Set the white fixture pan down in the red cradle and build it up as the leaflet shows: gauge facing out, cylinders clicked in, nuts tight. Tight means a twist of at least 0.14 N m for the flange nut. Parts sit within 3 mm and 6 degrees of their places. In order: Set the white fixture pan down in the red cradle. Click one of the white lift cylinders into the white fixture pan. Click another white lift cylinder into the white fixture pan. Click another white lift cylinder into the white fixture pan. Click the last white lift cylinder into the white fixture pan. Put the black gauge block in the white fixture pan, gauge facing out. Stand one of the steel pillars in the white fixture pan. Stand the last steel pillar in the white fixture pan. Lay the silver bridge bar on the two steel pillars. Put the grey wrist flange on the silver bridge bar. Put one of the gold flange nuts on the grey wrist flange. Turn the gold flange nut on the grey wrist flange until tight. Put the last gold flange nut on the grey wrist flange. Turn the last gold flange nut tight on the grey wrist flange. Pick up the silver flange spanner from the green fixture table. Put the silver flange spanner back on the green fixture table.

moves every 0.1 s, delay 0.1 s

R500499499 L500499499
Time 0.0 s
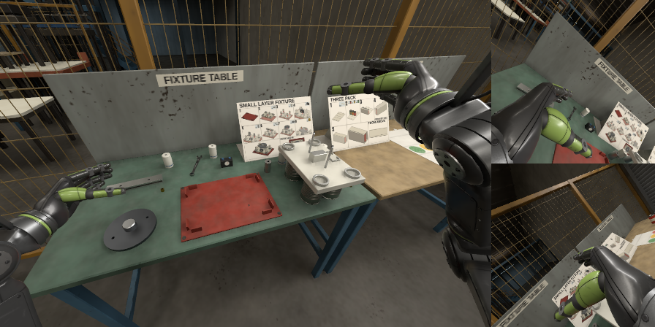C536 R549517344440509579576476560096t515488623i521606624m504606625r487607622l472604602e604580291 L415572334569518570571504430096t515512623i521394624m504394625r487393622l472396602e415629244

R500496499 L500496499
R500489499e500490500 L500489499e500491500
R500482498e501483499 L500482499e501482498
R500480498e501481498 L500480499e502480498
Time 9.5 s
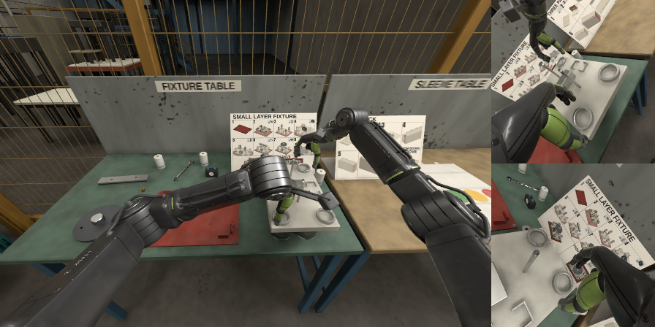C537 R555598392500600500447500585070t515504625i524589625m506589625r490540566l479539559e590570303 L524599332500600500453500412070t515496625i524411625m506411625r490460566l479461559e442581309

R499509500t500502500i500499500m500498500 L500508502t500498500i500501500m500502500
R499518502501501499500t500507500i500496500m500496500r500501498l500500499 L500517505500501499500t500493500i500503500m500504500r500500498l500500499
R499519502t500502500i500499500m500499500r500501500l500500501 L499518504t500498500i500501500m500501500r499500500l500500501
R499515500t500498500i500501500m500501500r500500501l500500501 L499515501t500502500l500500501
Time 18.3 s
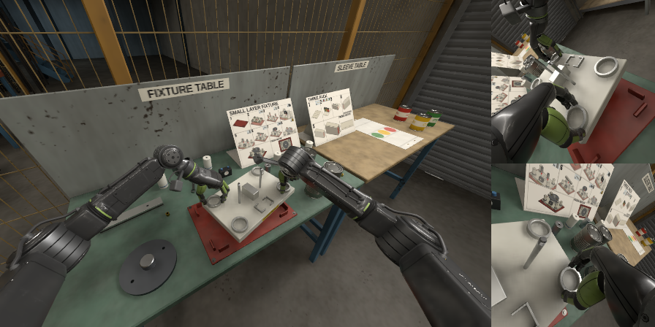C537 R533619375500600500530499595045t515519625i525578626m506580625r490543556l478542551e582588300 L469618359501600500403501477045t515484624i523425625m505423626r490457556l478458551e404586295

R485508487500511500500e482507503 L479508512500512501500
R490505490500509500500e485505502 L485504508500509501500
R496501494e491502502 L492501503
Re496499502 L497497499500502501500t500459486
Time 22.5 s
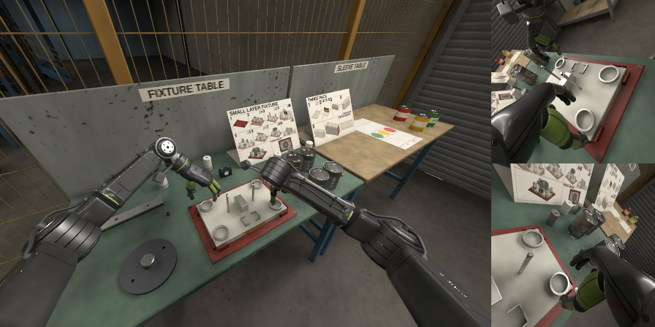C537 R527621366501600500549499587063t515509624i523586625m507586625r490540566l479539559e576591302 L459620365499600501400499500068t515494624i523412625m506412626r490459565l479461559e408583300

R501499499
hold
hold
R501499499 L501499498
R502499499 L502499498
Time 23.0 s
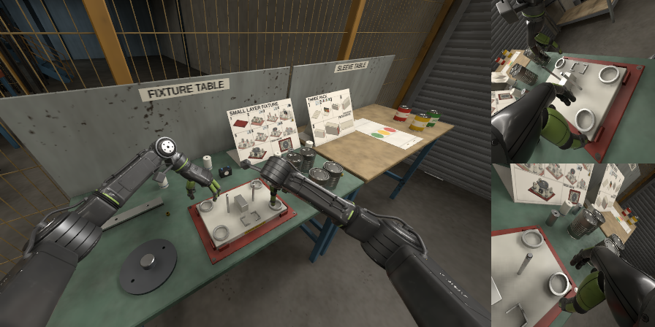C537 R527621366501600500549499587066t515506624i523587625m506587626r490540566l479539560e576591301 L460620365499600501400499500067t515494625i523412625m506412626r490460566l479461559e408583300

hold
hold
hold
R509493496503501504500 L497496500498496499500e499495501
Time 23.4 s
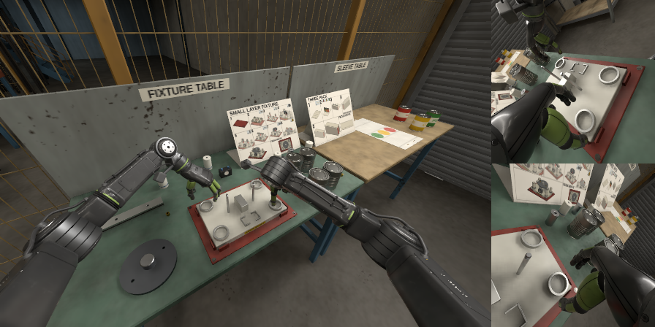C537 R528621366501600500549499587066t515506624i523587625m506587626r490540566l479539560e577591301 L460621364499600500400499500067t515494625i523412625m506412626r490460566l479461559e408583300

R518486493506502508500 L493494503496491499500i500501501
R526481491508503511500 L490492505495487499500t500499500
R530479489509503513500 L489491506495484498500t501500500i500501500
R531478488510503515500 L487490507495483498500t501495500i500503500m500503499
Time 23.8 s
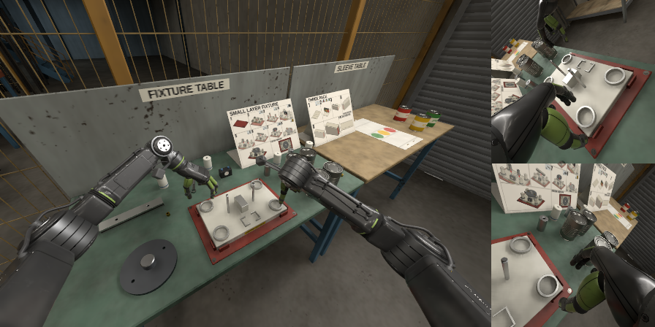C537 R535615364488599510552498585066t515506624i523587625m506587626r490540566l479539560e586592297 L457619366501600494401500485067t515494625i523413626m506412626r490460566l479461559e407581299

R531477489511504515500t500501500 L487491506494483498500t501500500i501499500m500500499
R531477489510504514500e537498470 L487491506494483498500t500500499i501500500m500501500
R531478489510503514500 L486492507494483497500t500501500
R531478489510503515500 L486493507495483496500
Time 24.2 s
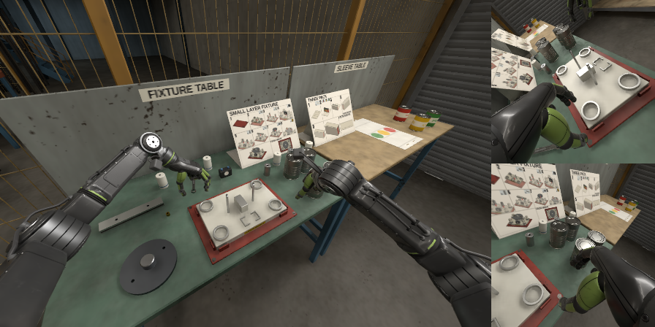C537 R548605360468591526557497582066t515507624i523587625m506587626r490540566l479539560e603593284 L451615369507599486409501460065t515493624i524413626m506413625r490460566l479461559e404580299

R531478489510504515500i500499500m500499500 L486494506496483496500
R531478489511504514500 L485495506496483496500
R530478489511504514500 L484496506497483495500
R530478489510503514500 L484498507498483494500
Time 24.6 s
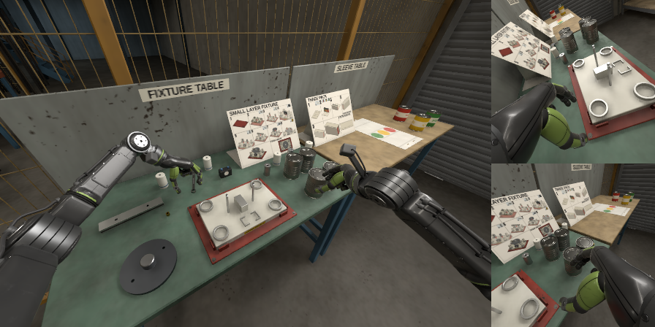C537 R561595356451576542563497578065t515507624i523587625m506587626r490540566l479539560e617590267 L445613373518597482422503437064t515493624i524414625m506414625r490460566l479461559e401580297

R529479490510503514500 L484499507498483493500
R523483491508503512500 L484500506498484493500
R517487493506502508500e512481476 L483500506499484493500e489502490
R508492497504501504500e507488487 L484500506499483493500
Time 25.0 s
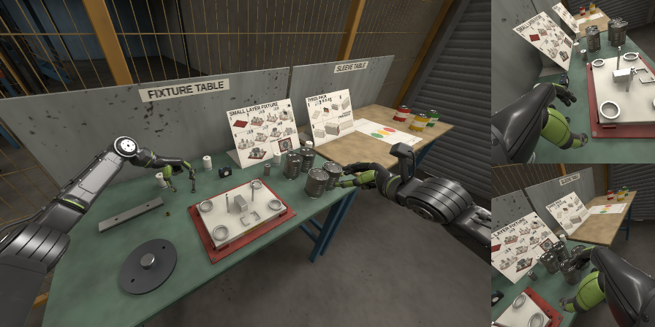C536 R572587353440560554567500575065t515507624i523586625m506587626r490540566l479539560e626582250 L438613376532593485441507419064t515493625i524414625m506414625r490460566l479461559e397582293

Re502497497 L484500506499483493500
R500499499 L484500506499484493500
L484500506499484493500
L484500505498483493500
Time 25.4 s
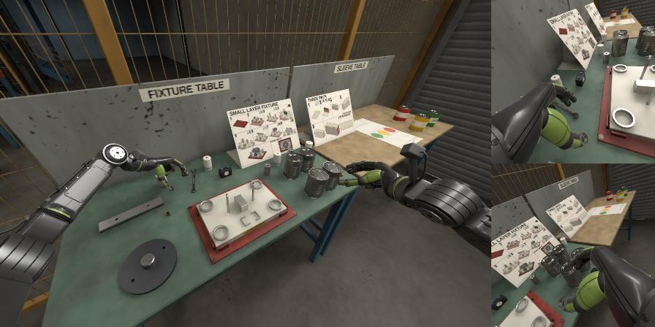C537 R574585353439557555567500574065t515507624i523586625m506587626r490540566l479539560e628579247 L432613380545589493464511407064t515493625i524414625m506414625r490460566l479461559e392583288

L484499505498483493500
L484499505499484493500
L485500506499484493500
L485500506499483493500
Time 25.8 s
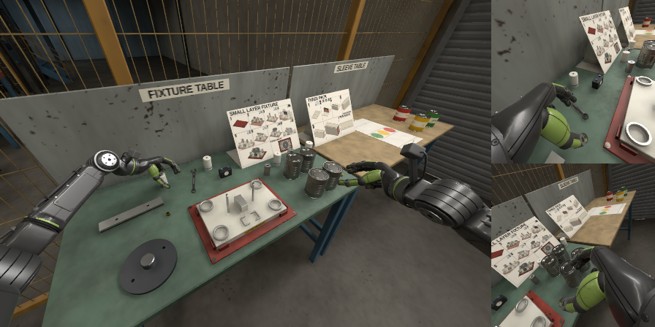C536 R574586353439557555567500574065t515507624i523586625m506587626r490540566l479539560e628579247 L425613383555583503490510401064t515493625i524414625m506414625r490460566l479461559e389585284

L485500506499483493500
L485500505499483493500
L485499505499483493500
L485500505499484493500
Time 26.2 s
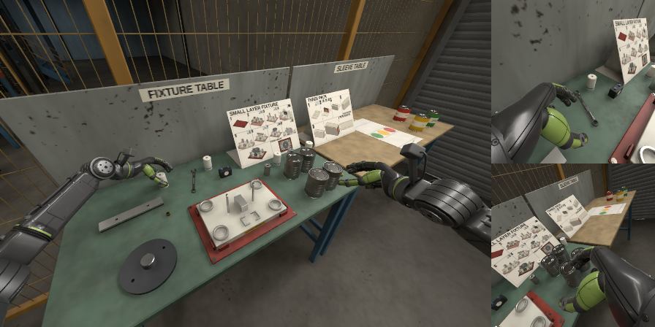C536 R574586353439557555567500574065t515507624i523586625m506587626r490540566l479539560e628579247 L419613387561577516517508402064t515493625i524414625m506414625r490460566l479461559e386586280

L485500505499484493500
L485501505499483493500e495499494
L486501505500483493500e496499495
L487502505501483494500
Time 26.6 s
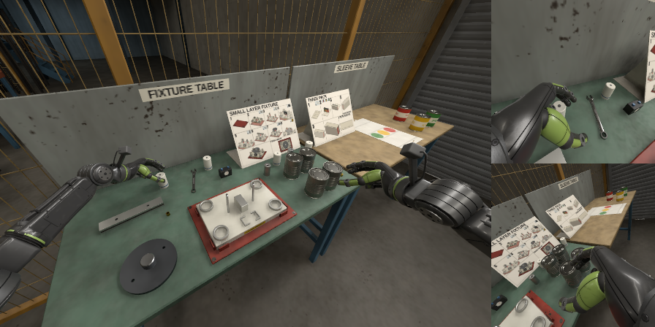C536 R574585353439557555567500574065t515507624i523586625m506587626r490540566l479539560e628579247 L412613390563571531541503409064t515493625i524414625m506414625r490460566l479461559e384586277

L486503505502483494500
L487505504503483494500
L488505504504483494500
L489506504504483495500
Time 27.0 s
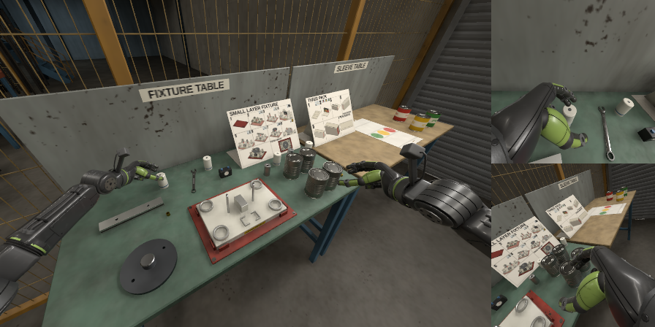C536 R574586353439557555567500574065t515507624i523586625m506587626r490540566l479539560e628579247 L406615393559564549563501423064t515493625i524414625m506414625r490460566l479461559e383589274

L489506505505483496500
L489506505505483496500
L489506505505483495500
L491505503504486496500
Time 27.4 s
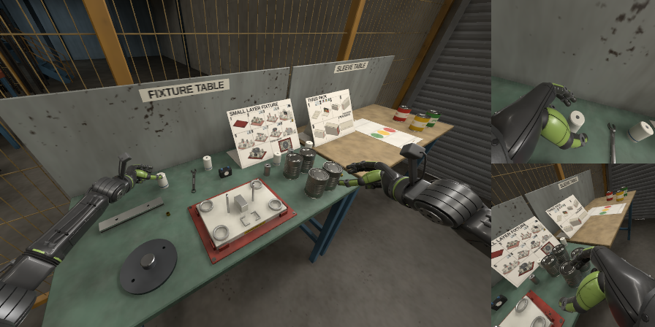C536 R574586353439557555567500574065t515507624i523586625m506587626r490540566l479539560e628579247 L400618396549556567581500441064t515493625i524414625m506414625r490460566l479461559e388597273

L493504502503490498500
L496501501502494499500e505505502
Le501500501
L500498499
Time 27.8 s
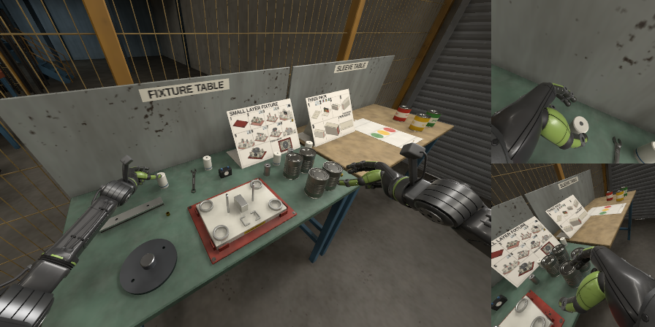C536 R574585353439557555567500574065t515507624i523586625m506587626r490540566l479539560e628579247 L397619397541552575588500452064t515493625i524414625m506414625r490460566l479461559e392602274

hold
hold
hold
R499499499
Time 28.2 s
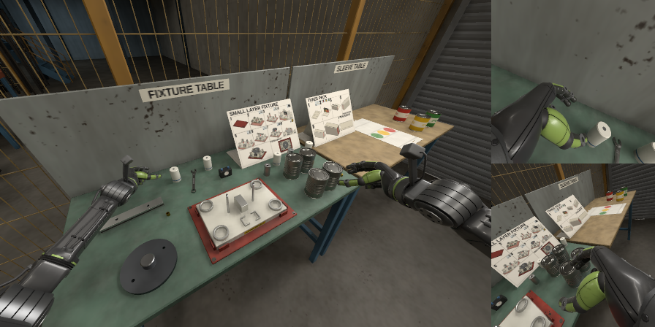C536 R574586353439557555567500574065t515507624i523586625m506587626r490540566l479539560e628579247 L397620397541552575588500452064t515493625i524414625m506414625r490460566l479461559e392602274

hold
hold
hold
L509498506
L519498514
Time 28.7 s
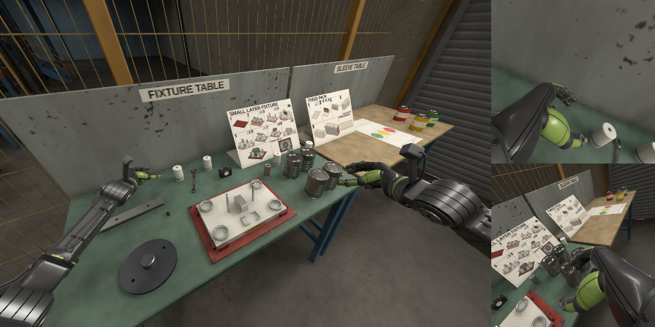C536 R573586353439557555567500574065t515507624i523586625m506587626r490540566l479539560e628579247 L398620397541552575588500452064t515493625i524414625m506414625r490460566l479461559e392602274

L529498521501501500500
L532498525
L529504524
L522512520
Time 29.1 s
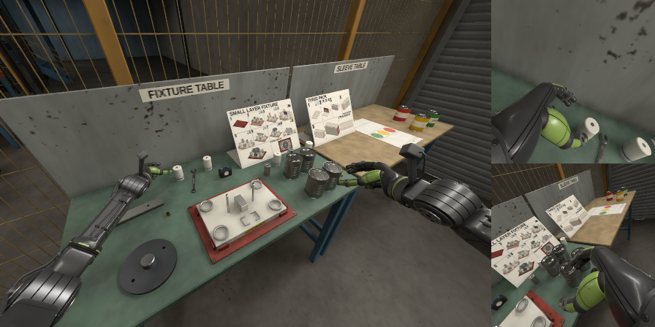C536 R573586353439557555567500574065t515507624i523586625m506587626r490540566l479539560e628579247 L409619406542551575587500451064t515493625i524414625m506414625r490460566l479461559e402603283

L513517514
L507518509
L504517507
L503514506
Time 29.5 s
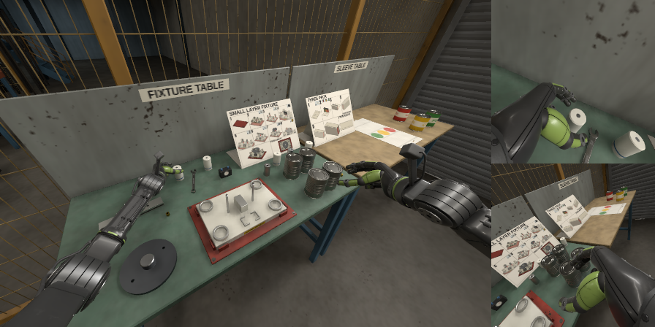C537 R573586353439557555567500574065t515507624i523586625m506587626r490540566l479539560e628579247 L416627414542551575587500451064t515493625i524414625m506414625r490460566l479461559e412603289

L502508503
L501501500500500501500
L499499498
Lt500495500i500505500m500505500
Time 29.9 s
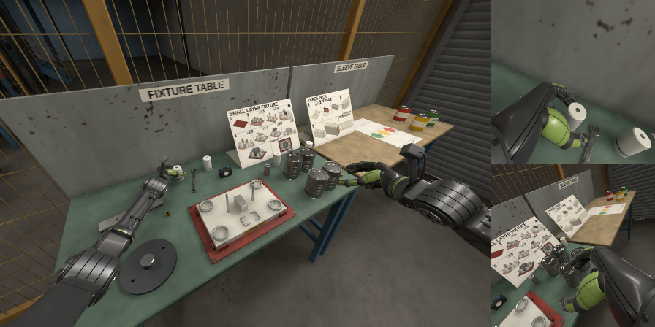C537 R573586353439557555567500574065t515507624i523586625m506587626r490540566l479539560e628579247 L417631416542551575587500452064t515493625i524414625m506414625r490460566l479461559e415603291

hold
Li500505500m500505500
Lt500496500i500505500m500505500
Lt500496500i500505500m500505500
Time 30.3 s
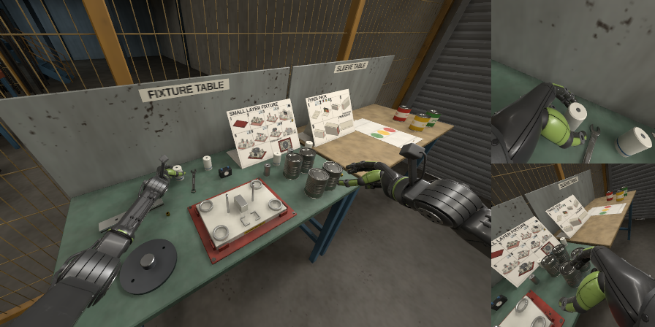C537 R573586353439557555567500574065t515507624i523586625m506587626r490540566l479539560e628579247 L417631415541552575587500452055t515488625i524419625m506419625r490460566l479461559e415603291

Lt500496500i500505500m500505500
Lt499496500i500505500m500505500
Lt499496500i500505500m500505500
Lt500496500i500505500m500500499
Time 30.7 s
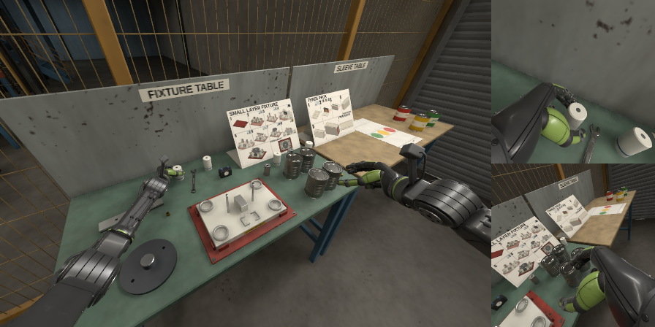C537 R573586353439557555567500574065t515507624i523586625m506587626r490540566l479539560e628579247 L417631415541552575587500452045t515484625i524425625m506424626r490460566l479461559e415603291

Lt500496500i500505500m500498500
Lt500495500i500506500m500498500
Lt500495500i499500500
Lt500496499i499503499m500502499
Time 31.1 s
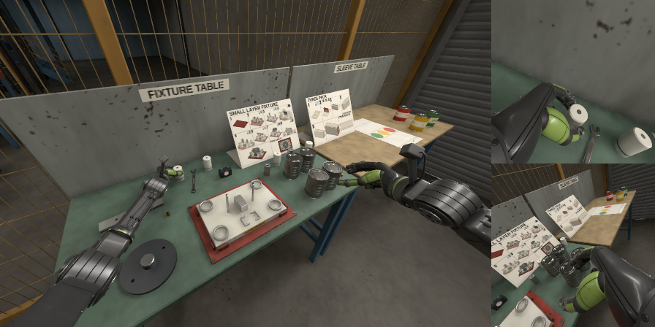C537 R573586353439557555567500574065t515507624i523586625m506587626r490540566l479539560e628579247 L417631416541552575587500452038t515480625i524430626m506424625r490460566l479461559e415603291

Lt501490498i499507498m500506499r500500498l500500498
Lt501484496i499512497m500509498r500500497
Lt501483496l501500497
Lt501482495i498512497m500507498r500500497
